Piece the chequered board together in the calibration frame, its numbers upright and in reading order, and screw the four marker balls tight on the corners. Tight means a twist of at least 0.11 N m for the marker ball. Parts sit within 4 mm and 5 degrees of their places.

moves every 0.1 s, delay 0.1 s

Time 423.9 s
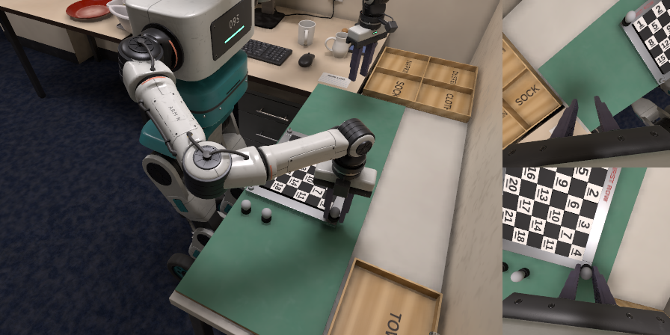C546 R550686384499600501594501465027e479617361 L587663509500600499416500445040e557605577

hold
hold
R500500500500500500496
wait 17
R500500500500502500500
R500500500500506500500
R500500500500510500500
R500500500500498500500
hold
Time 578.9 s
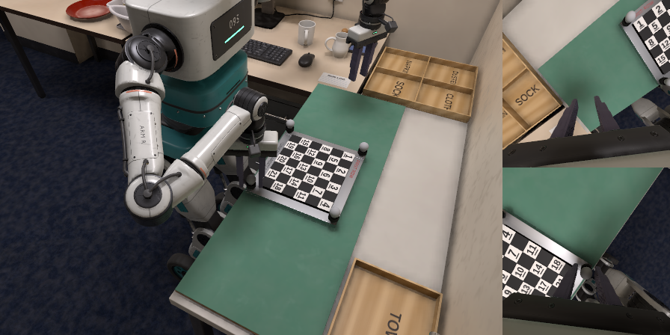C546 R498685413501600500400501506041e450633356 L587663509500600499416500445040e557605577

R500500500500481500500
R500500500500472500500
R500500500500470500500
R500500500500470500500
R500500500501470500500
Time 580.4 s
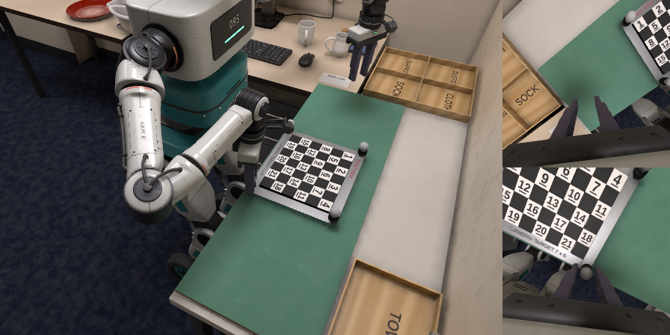C546 R497685412499600502496502400041e452627353 L586663509500600499416500445040e557605577

R500500500500470500500
R500500499500470500500
R500500500501470500500
R500500500501470500500
R500500500500470500500
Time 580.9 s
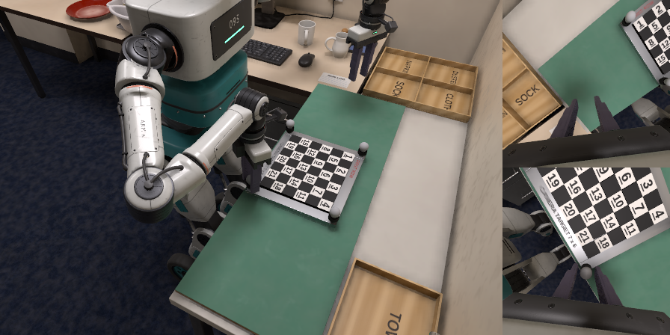C546 R497685412499600502547502412041e452626353 L587663509500600499416500445040e557605577

R500500500500470500500
R500500500500470500500
R500500500500470500500
R500499500500470500500
R500500500500470500500
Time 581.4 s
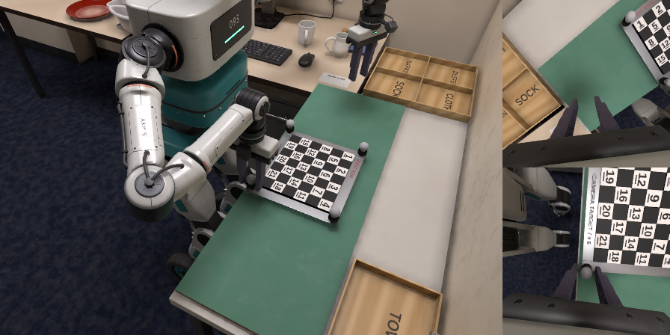C546 R497685411498600501588502452041e453624353 L587663509500600499416500445040e557605577

R500500500501470500500
R500500500501477500500
R500500500500489500500
hold
hold
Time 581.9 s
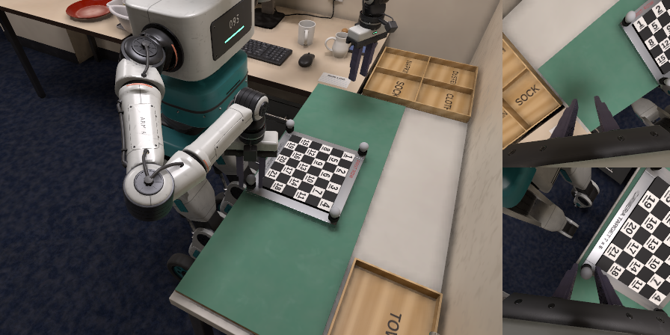C546 R497685411498600500600502495041e453623352 L587663509500600499416500445040e557605577

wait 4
R500500500500500500496
hold
hold
hold
R500500500500500500496
hold
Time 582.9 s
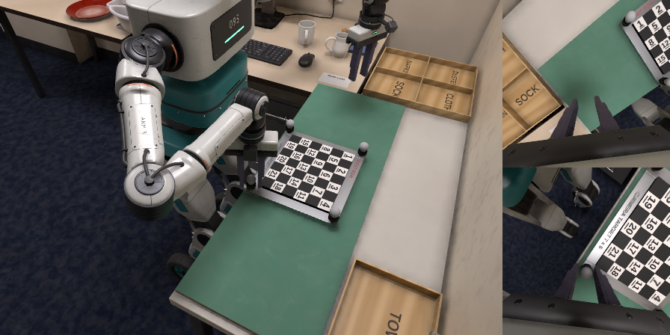C546 R497685411498600500600502494033e453623352 L587663509500600499416500445040e557605577

R500500500500500500496
hold
R500500500500500500496
hold
R500500500500500500496
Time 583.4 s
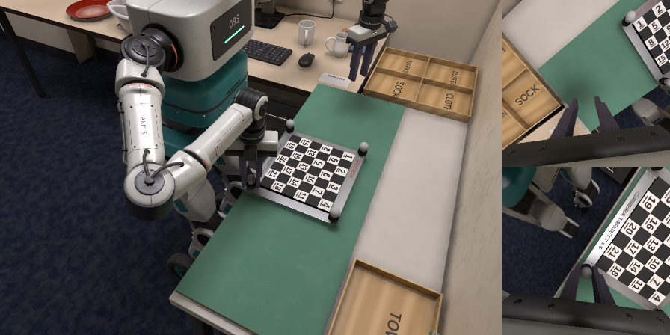C546 R497685411498600500600502494026e453623352 L587663509500600499416500445040e557605577

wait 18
R500500500500509500500
R500500500500525500500
R500500500500536500500
R500500500500538500500
R500500500500538500500
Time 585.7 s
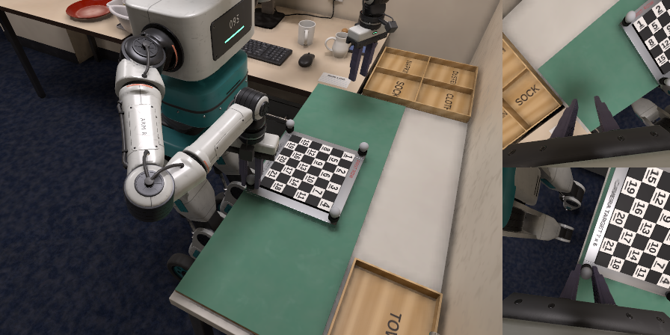C546 R497685411498600501590502456026e452624353 L587663509500600499416500445040e557605577

R500500500500539500500
R500500500500539500500
R500500500499539500500
R500500500499539500500
R500500500500539500500
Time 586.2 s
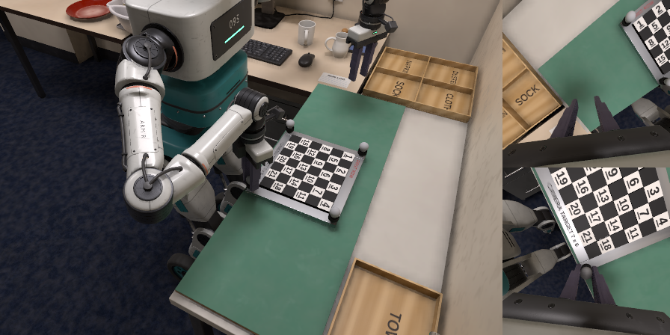C546 R497685412499600501536502407026e452628354 L587663509500600499416500445040e557605577

R500500500500539500500
R500500500500539500500
R500500500500539500500
R500500500499539500500
R500500500499539500500
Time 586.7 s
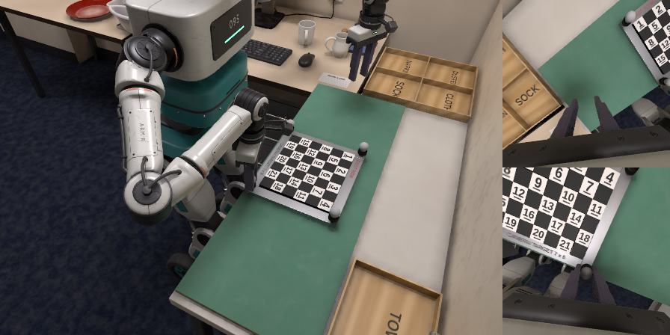C546 R497685413500600502463502407026e451631355 L587663509500600499416500445040e557605577

R500500500500539500500
R500500500500539500500
R500500500500539500500
R500500500500538500500
R500500500499538500500
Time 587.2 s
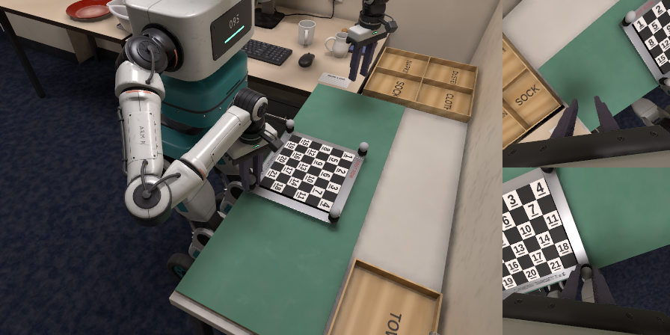C546 R498685413501600501410502457026e449635356 L587663509500600499416499445040e557605577

R500500500499539500500
R500500500500530500500
R500500500500514500500
hold
hold
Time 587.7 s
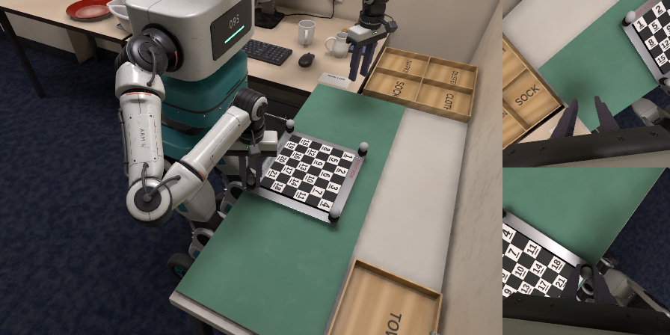C546 R498685413501600500400502506026e449637358 L587663509500600499416500445040e557605577

R500500500500500500515
hold
hold
hold
hold
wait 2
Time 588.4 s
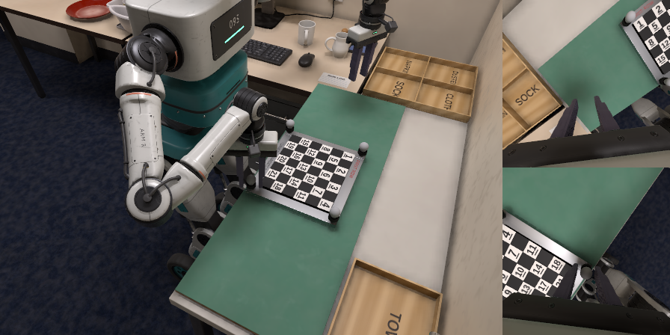C546 R498685413501600500400502506041e449637358 L587663509500600499416500445040e557605577

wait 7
R500500500500493500500
R500500500500481500500
R500500500500473500500
R500500500500470500500
R500500500500469500500
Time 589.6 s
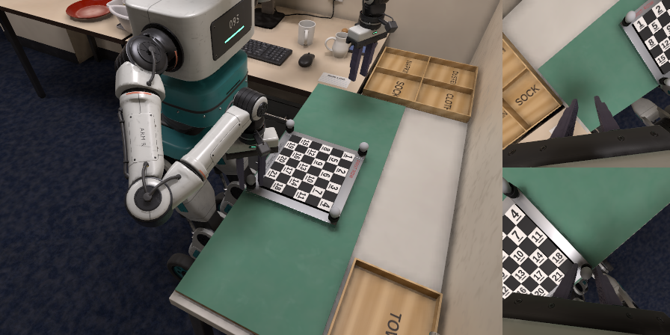C546 R498685413501600500405501469041e450635357 L587663509500600499416500445040e557605577

R500500500501470500500
R500500499501470500500
R500500499500470500500
R500500500500470500500
R500500501500470500500
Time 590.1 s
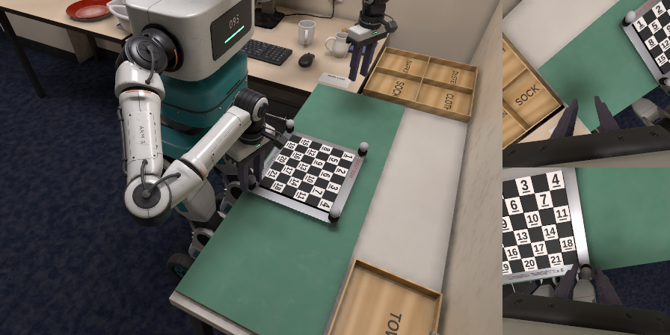C546 R497685413501600501438502422041e450633355 L587663509500600499416500445040e557605577

R500500500500470500500
R500500500501470500500
R500500500501470500500
R500500501500470500500
R500500500500470500500
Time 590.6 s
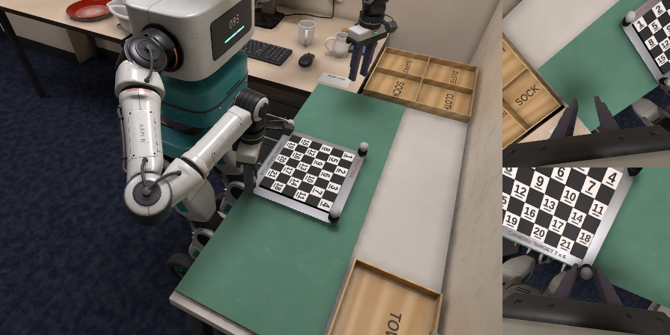C546 R497685412500600502491502400041e451630355 L586663509500600499416500445040e557605577

R500500500500470500500
R500500500500470500500
R500500500500470500500
R500500500501470500500
R500500500501470500500
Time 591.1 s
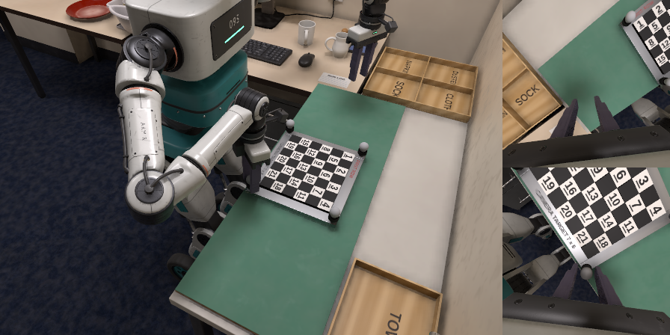C546 R497685412498600502547502412041e452628354 L587663509500600499416500445040e557605577

R500500500500470500500
R500500500500470500500
R500500500500470500500
R500500499500470500500
R500500499500470500500
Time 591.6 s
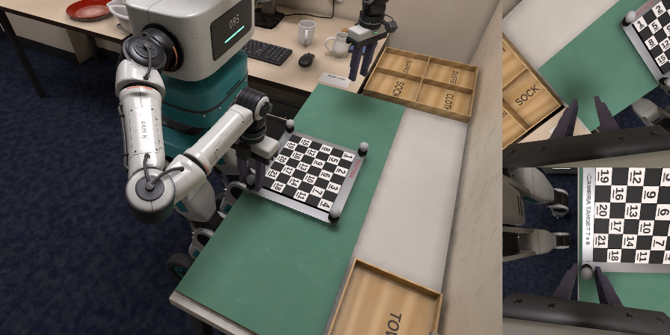C546 R497686411498600501585502447041e452627354 L587663509500600499416500445040e557605577

R500500499500470500500
R500499500501470500500
R500499500501477500500
R500500500500489500500
hold
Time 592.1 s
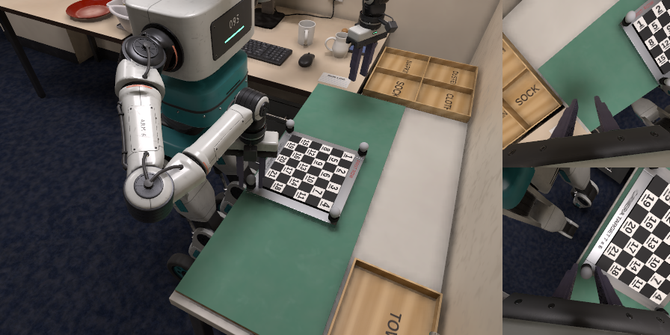C546 R497685411498600501600502494041e452625353 L587663509500600499416500445040e557605577

hold
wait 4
R500500501500500500496
hold
R500500500
hold
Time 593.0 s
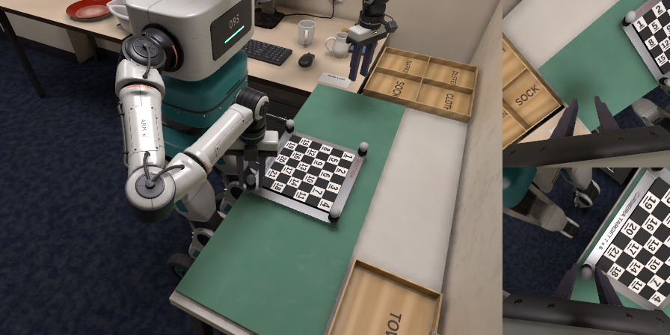C546 R497685411498600500600502495037e453625353 L587663509500600499416500445040e557605577

R500500500500500500496
hold
R500500500500500500496
hold
R500500500500500500496
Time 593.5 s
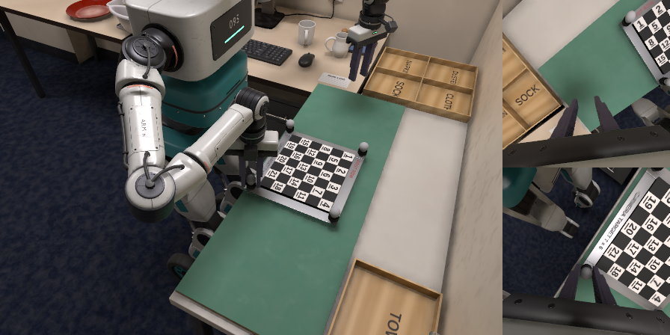C546 R497685411498600500600502495029e453625353 L587663509500600499416500445040e557605577

hold
R500500500500500500496
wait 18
R500500500500509500500
R500500500500525500500
R500500500500536500500
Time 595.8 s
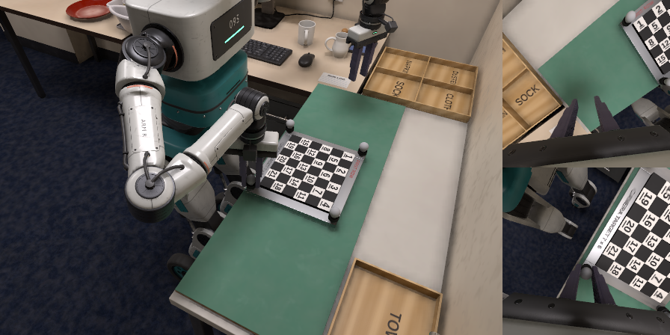C546 R497685411498600500599502484026e453625353 L587663509500600499416500445040e557605577

R500500500500539500500
R500500500500539500500
R500500500500539500500
R500500500500538500500
R500500500500538500500
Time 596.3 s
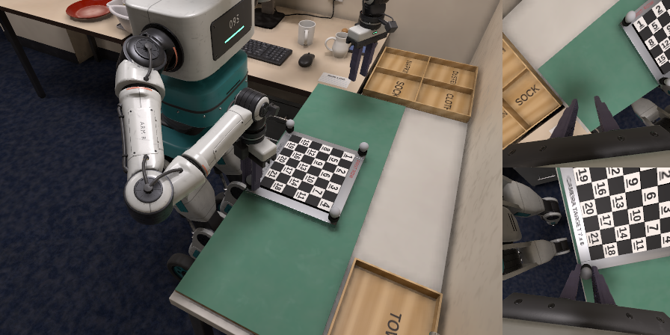C546 R497685412499600502562502421026e451628354 L587663509500600499416500445040e557605577

R500500500499539500500
R500500500499539501500
R500500500500539500500
R500500499500539500500
R500500499500539500500
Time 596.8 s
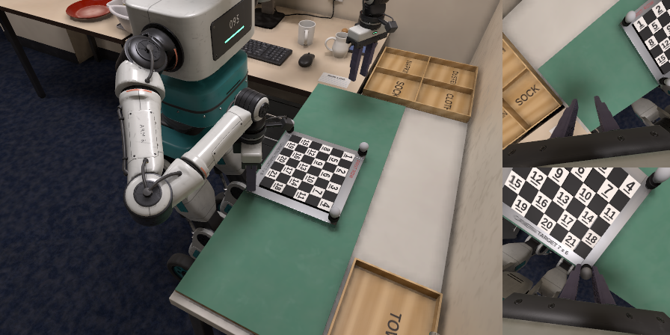C546 R497685412500600502485502401026e450632355 L587663509500600499416499445040e557605577

R500500500500539500500
R500500500499539500500
R500500500499539500500
R500500500500539500500
R500500499500539500500
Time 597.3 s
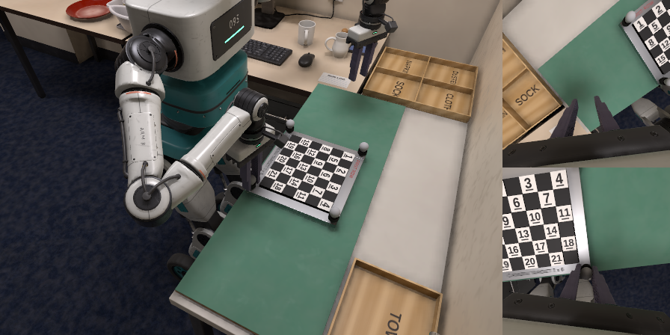C546 R498685413501600501426502433026e449635357 L587663509500600499416500445040e557605577

R500500500499539500500
R500500500499539500500
R500500500500538500500
R500500500500529500500
R500500500500514500500
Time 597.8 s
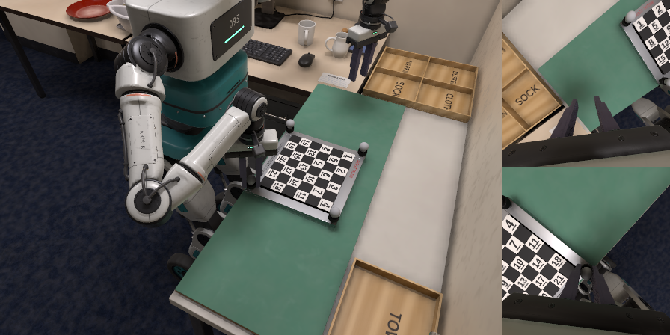C546 R498685413502600500400502502026e448640359 L586663509500600499416500445040e557605577

hold
hold
R500500500500500500515
hold
hold
hold
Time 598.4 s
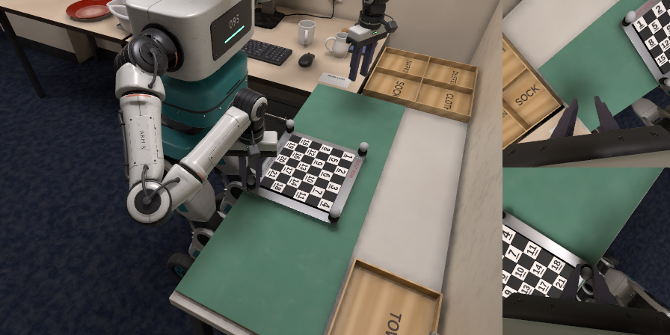C546 R498685413502600500400502506036e448640359 L587663509500600499416500445040e557605577

hold
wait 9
R500500500500493500500
R500500500500481500500
R500500500500472500500
R500500500500470500500
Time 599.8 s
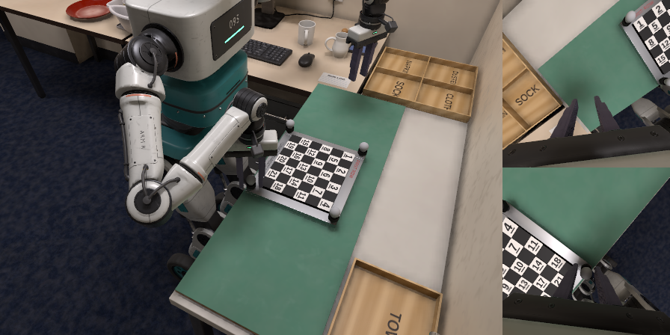C546 R498685413502600500401502486041e449639358 L587663509500600499416500445040e557605577

R500500500500470500500
R501500501501470500500
R500500501501470500500
R499500500500470500500
R500499500500470500500
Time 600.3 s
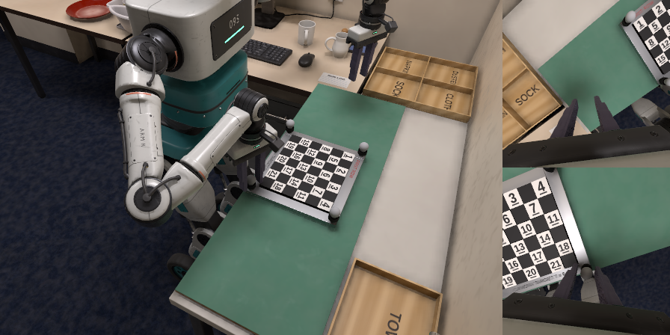C546 R497686413501600501425502434041e449636357 L587663509500600499416500445040e557605577

R500500500500470500500
R500500499500470500500
R500500499500470500500
R500500500501470500500
R500500501501470500500
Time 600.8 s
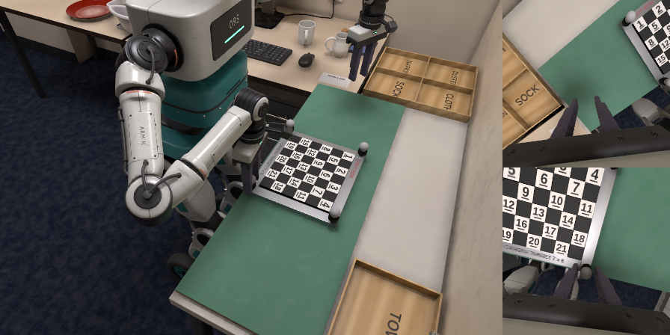C546 R497685412500600502474502404041e450633356 L587663509500600499416500445040e557605577

R500500500500470500500
R500500500500470500500
R501500500500470500500
R500500500500470500500
R500500500501470500500
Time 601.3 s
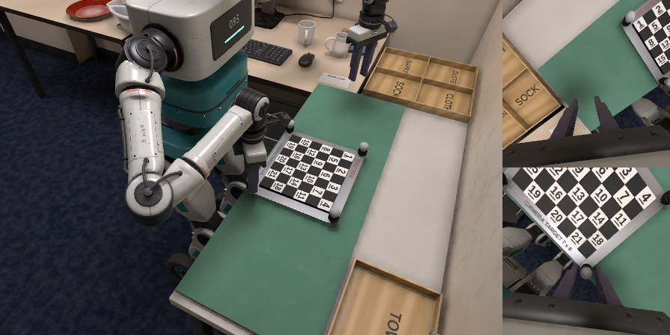C546 R497685412499600502531502405041e451631355 L587663509500600499416500445040e557605577

R500500500501470500500
R500500500500470500500
R500500500500470500500
R500500500500470500500
R500500499500470500500
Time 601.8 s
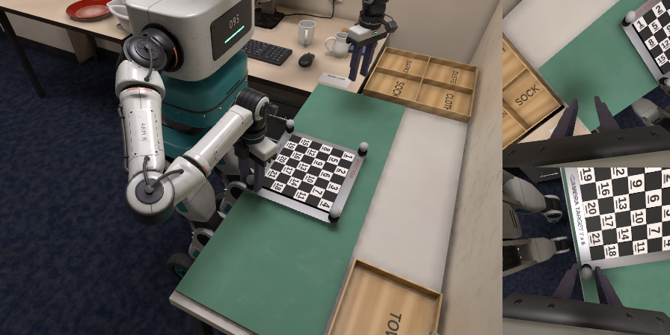C546 R497685411498600501578502438041e452629354 L587663509500600499416500445040e557605577

R500500500500470500500
R500500500500470500500
R500500500501470500500
R500500500501477501500
R500500500500489501500
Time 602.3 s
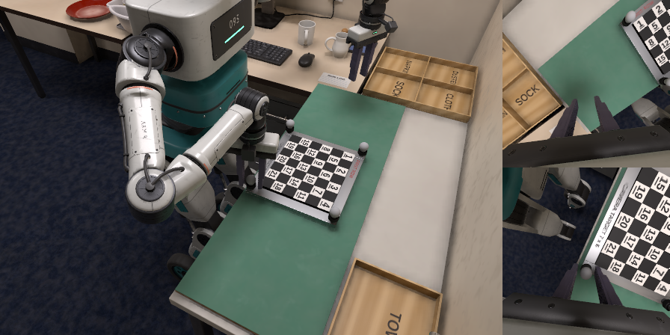C546 R497685411498600500599502485041e452627354 L587663509500600499416500445040e557605577

R500500500
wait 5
R500500500500500500496
hold
hold
hold
